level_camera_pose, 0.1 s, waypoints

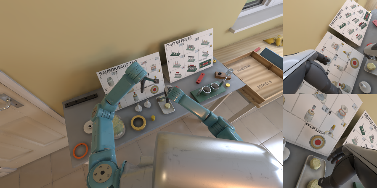R 144 775 472, 0 100 0, 3 0 100, 56, tips 15 11 125, 21 82 126, 4 82 125. L -15 593 462, 0 100 0, -5 0 -100, 96, tips 15 12 123, 21 -106 124, 4 -106 125. Base. Camera 846, -3 84 54, 100 4 0
R536694368500600500503500600056t500500500i500500500m500500500 L496648366500600500495500400096t500500500i500500500m500500500 B500500500

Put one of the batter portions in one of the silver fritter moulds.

R529696372500600500508500600056 L496648365500600500495500400096
